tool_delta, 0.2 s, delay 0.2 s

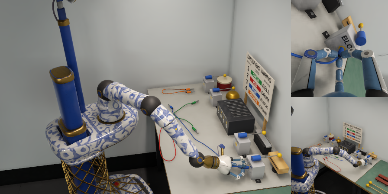R 403 1143 1144, 92 37 10, 27 -45 -85, 8, tips 0 -13 133, 10 6 132, -11 5 133. Base. Camera 1188, -3 53 85, 100 6 0

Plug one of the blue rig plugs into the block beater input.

R499499500500500500508t500497500i504502500m497503500 B500500500
